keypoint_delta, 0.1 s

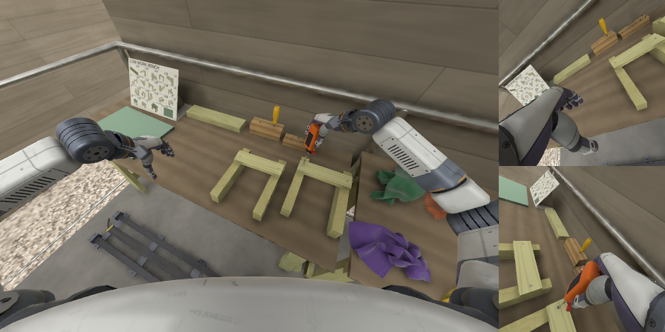R 238 435 476, -18 98 9, -31 -14 94, 39, tips 9 14 128, 20 69 129, 2 67 124, -10 42 58, -22 41 53. L -288 431 347, 0 100 0, -26 0 -97, 81, tips 15 1 124, 21 -95 125, 4 -95 126, -12 -96 122, -28 -97 106. Base. Head 0 52. Camera 685, 0 79 62, 100 0 0

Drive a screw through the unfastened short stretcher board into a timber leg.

R502515501494497513504502485t502521499i500492499m501486494r500500500l500500500 L501501503498499494501500503t500500500i500500500m500500500r500501500l500500500 B500500500 E499500
